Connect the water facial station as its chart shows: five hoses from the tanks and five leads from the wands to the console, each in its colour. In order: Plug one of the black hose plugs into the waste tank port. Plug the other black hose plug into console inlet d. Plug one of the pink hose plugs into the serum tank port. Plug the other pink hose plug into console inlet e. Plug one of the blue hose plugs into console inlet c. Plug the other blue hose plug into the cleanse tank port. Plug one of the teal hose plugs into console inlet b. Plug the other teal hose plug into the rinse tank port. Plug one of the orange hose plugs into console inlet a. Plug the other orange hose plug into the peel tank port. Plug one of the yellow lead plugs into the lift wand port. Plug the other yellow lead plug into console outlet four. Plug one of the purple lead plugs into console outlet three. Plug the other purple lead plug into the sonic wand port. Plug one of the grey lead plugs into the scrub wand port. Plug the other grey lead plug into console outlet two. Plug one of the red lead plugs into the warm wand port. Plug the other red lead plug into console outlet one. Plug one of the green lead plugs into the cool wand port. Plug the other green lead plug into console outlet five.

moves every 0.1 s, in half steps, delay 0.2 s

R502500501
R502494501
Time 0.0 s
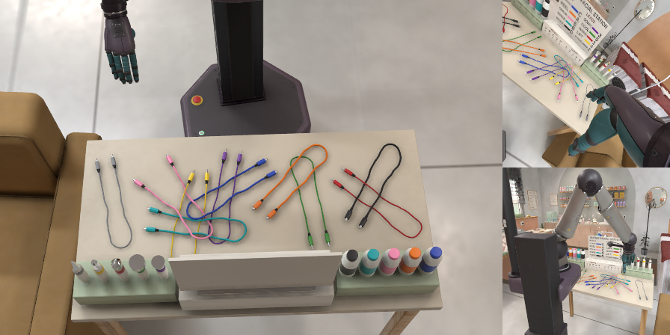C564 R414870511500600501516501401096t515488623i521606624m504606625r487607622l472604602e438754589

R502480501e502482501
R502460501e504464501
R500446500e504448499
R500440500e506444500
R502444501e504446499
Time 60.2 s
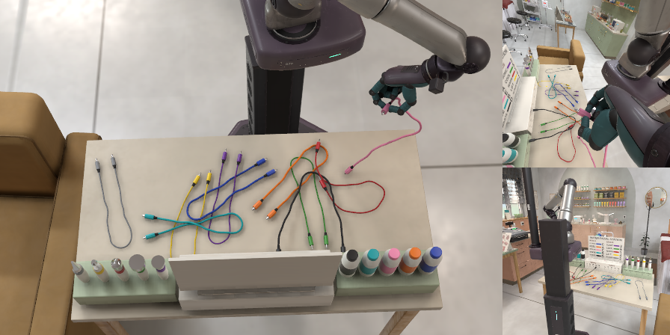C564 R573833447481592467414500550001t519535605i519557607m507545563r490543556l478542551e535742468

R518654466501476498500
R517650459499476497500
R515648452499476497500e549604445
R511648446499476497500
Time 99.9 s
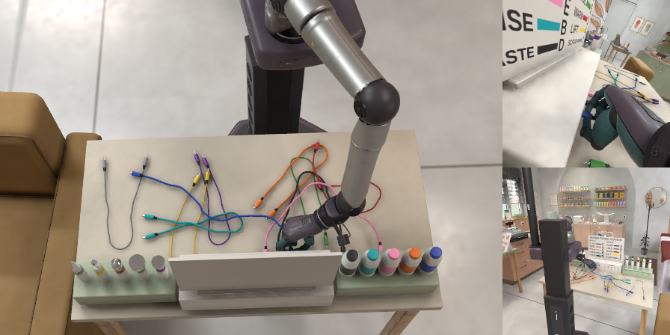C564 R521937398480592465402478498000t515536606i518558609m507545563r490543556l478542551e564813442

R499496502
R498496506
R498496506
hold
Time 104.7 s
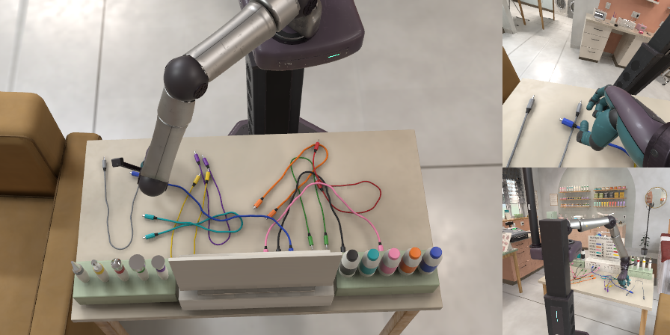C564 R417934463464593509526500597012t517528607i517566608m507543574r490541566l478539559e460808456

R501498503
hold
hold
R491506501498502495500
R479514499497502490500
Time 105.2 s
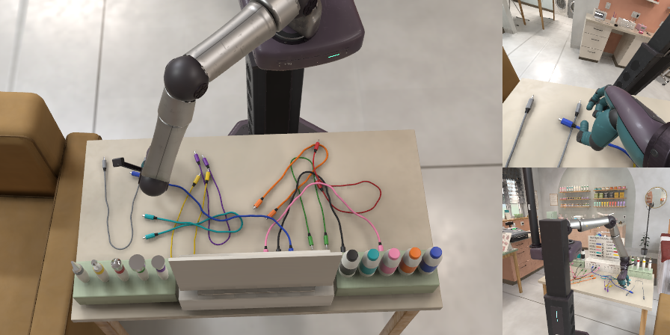C564 R418934463464593509526500597012t517528607i517566608m507543574r490541566l478539559e460808456

R463528497494504481500
R455538495493504478500e450562559
R461544497494504481500
R473544499496502488500
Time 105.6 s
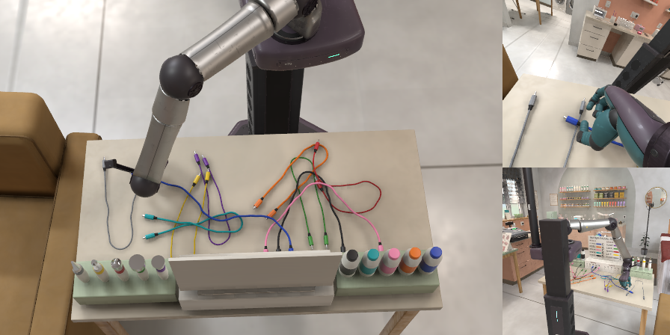C564 R414937462471595508528500596012t517528607i517566608m507543574r490541566l478539559e457811459

R487536500
R498528499
hold
hold
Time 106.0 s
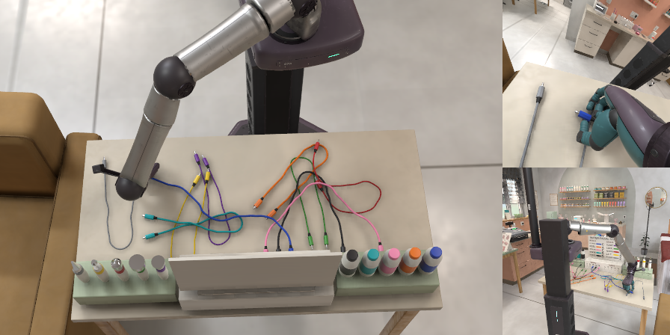C564 R409944462478597506529500596012t517528607i517566608m507543574r490541566l478539559e452822466

hold
hold
hold
hold
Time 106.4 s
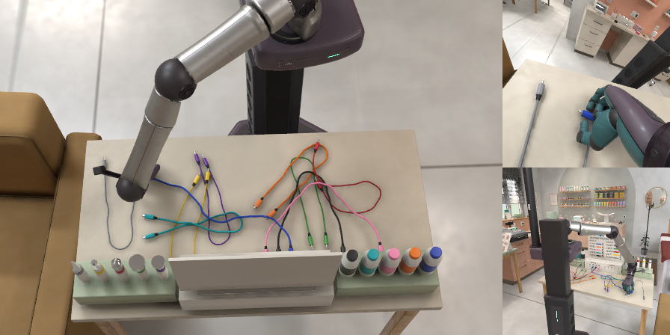C564 R410946461478597506529500596012t517528607i517566608m507543574r490541566l478539559e452825466

R504492501
R508488501
R509494499
R506504500
R504508501
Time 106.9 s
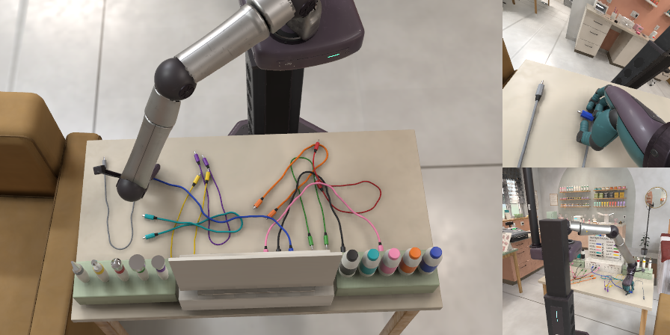C564 R410945461478597506529500596012t517528607i517566608m507543574r490541566l478539559e452824466

R502506501
hold
hold
hold
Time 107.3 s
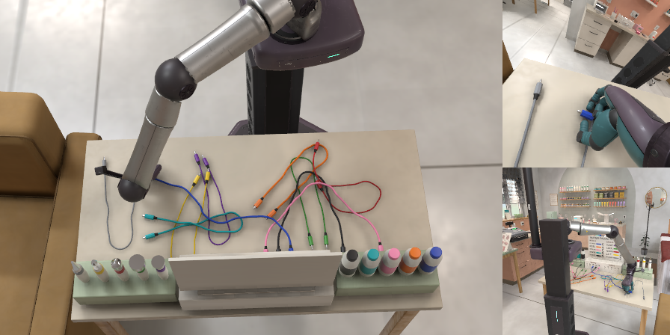C564 R411946461478597506529500596012t517528607i517566608m507543574r490541566l478539559e452824466

hold
hold
Rt501505500i501494500
hold
Ri501494500
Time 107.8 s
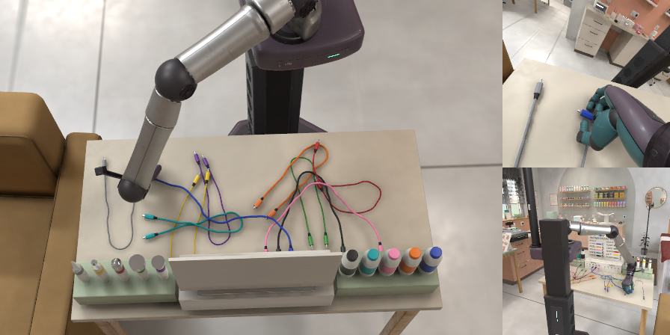C564 R411946461478597506529500596012t517528607i517566608m507543574r490541566l478539559e452824466

Rt500502500i501494500
Ri501494500
Rt500500499i500496498
R501502503t501509494i502490493m500500498r500500498l501500498
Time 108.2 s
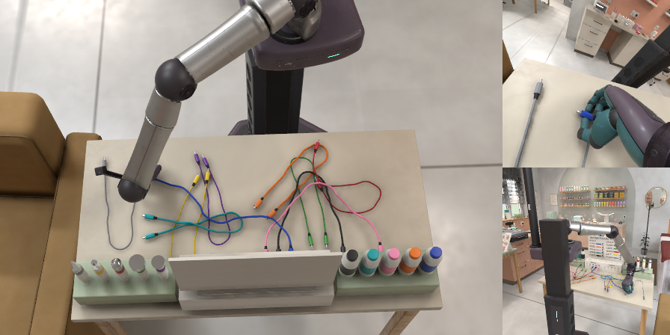C564 R411946461478597506529500596004t518532607i519558609m507543574r490541566l478539559e452824466

Rt502518489i503484488m500500497r500500497
Rt502519489i503483488m500500497r500500497l501501497
R501500503t502519490i503481488m500500497r500500497
R502502501m500500497r500500497l501500498
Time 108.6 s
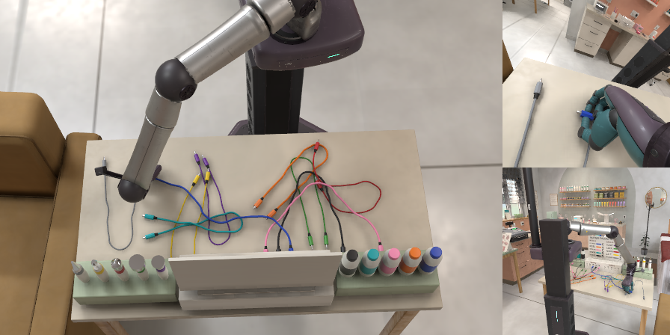C564 R411946461478597506529500596001t518534605i520557607m507543571r490541563l479539557e452825466

Rm500500497r500500497l500500498
R502504501m500500497l500500498
Rm500500497r500501497l500500498
R502502501
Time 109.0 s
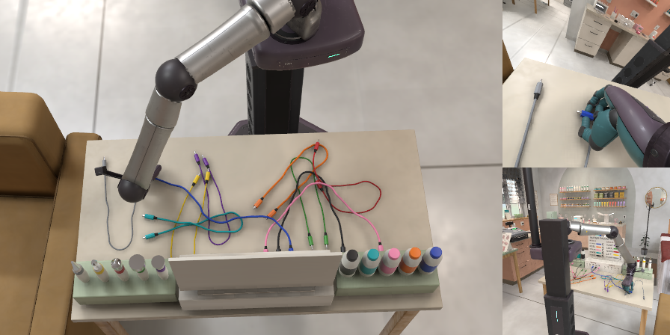C564 R410946461478597506529500596000t518535605i519557607m507543568r490541560l479540554e452825466

Rm500501497r500501498l500501498
hold
Ri504480487r500501498
hold
